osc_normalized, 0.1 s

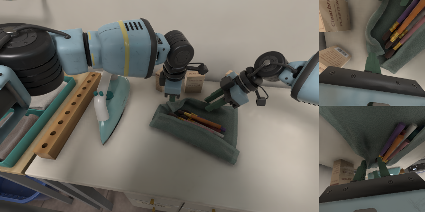R 594 -108 872, -2 62 -79, -100 0 3, 32. L 601 24 875, 14 0 -99, -99 0 -14, 0. Base. Head 9 49. Camera 201 12 1281, 65 10 -75, 15 -99 0

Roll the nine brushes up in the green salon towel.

[-0.029, -0.040, 0.054, -0.046, -0.022, -0.001, 0.54, -0.041, 0.017, 0.031, 0.000, -0.002, 0.013, 1.00, 0.000, 0.000, 0.000, 0.000, 0.000]
